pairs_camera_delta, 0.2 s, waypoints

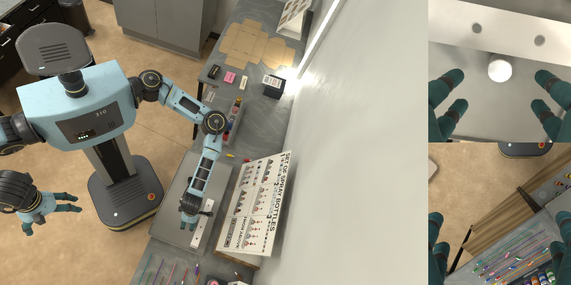R -468 210 741, -13 49 86, 85 -40 35, 112, tips 19 -66 131, 19 66 131, -19 66 131, -19 -66 131. L -108 329 1117, -12 50 86, -16 85 -51, 72, tips 18 44 131, 19 -44 131, -19 -44 131, -19 44 131. Base. Camera 1198, 13 -50 -86

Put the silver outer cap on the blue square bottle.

L: position x=-3 y=+9 z=+16 grip=-22 thumb thumb_x=+0 thumb_y=-12 thumb_z=+0 index index_x=+0 index_y=+11 index_z=+0 middle middle_x=+0 middle_y=+12 middle_z=+0 ring ring_x=+0 ring_y=-12 ring_z=+0 | base forward=+0 left=+0 turn_left=+0.0
